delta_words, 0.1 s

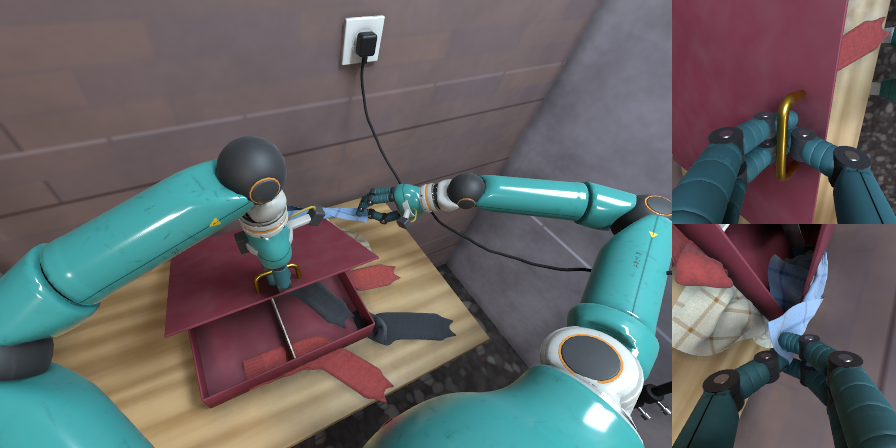R 114 563 535, -78 57 25, -54 -82 18, 0, tips 0 -2 145, 12 3 147, -12 3 146. L -56 466 287, 6 100 8, 43 4 -90, 0, tips 0 1 142, 12 3 144, -12 5 143. Base. Camera 1447, 6 75 65, 100 -8 0

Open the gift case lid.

R right 7 away 4t500532476i500471482m500476486 L right 0 tipaway 0 open 1t500476483i500520487m500517489 B500500500
